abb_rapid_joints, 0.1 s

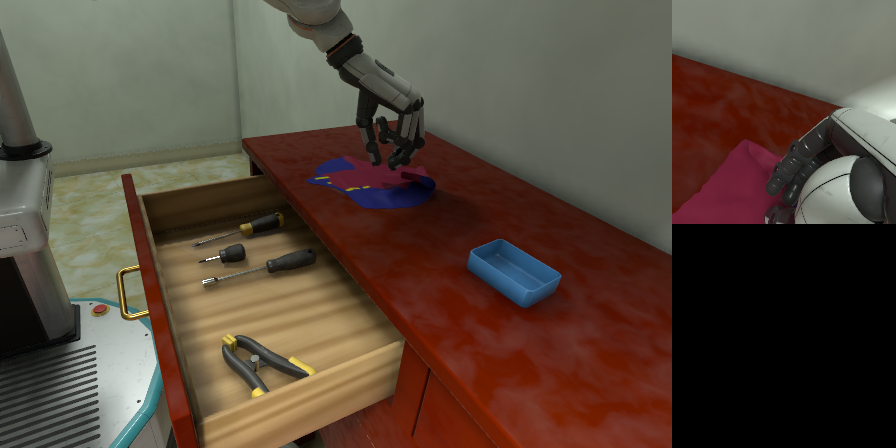R joints -79 40 76 -40 36 37, 251 761 812, 3 3 -100, 58 81 4, 10, tips 21 51 177, 34 82 178, 9 82 178, -14 57 94, -30 56 85. Torso joints 380. Camera 851 318 1111, -74 42 -52, 47 88 5
MoveAbsJ [-78.8,40.0,76.3,-40.0,35.7,37.2], vmax, fine, tool0;
g_MoveTo 10.1;
Set_thumb [21.2,50.7,176.7];
Set_index [34.0,81.7,178.4];
Set_middle [8.7,82.5,177.9];
Set_ring [-14.1,57.0,93.7];
Set_little [-30.4,55.7,84.6];
Set_torso [380.0];

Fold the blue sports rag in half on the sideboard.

MoveAbsJ [-78.9,41.5,78.0,-43.3,31.1,43.0], vmax, fine, tool0;
g_MoveTo 9.9;
Set_thumb [21.1,51.2,176.4];
Set_index [33.7,81.4,178.1];
Set_middle [9.1,82.0,177.7];
Set_ring [-14.1,57.0,93.4];
Set_little [-29.7,55.7,84.8];
